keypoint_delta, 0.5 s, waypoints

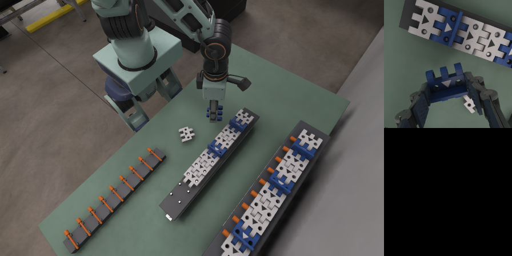R 30 584 375, 0 100 0, -12 0 -99, 55. Base. Camera 708, -7 88 47, 100 8 0

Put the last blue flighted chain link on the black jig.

R440483369456500479543499520 B500500500
